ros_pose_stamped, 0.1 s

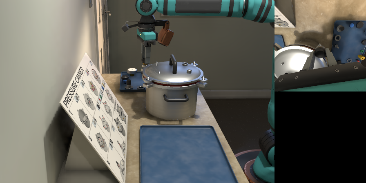R 670 -100 1050, 0 0 -100, 16 -99 0, 36. Camera 820 1115 1439, -9 -91 -40, -100 9 0
pose: {position: {x: 0.6697, y: -0.1001, z: 1.0500}, orientation: {x: 0.997, y: 0.082, z: -0.001, w: 0.002}}
gripper: {position: 0.0360}

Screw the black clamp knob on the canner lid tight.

pose: {position: {x: 0.6696, y: -0.0992, z: 1.0518}, orientation: {x: 0.999, y: 0.043, z: -0.001, w: 0.002}}
gripper: {position: 0.0010}
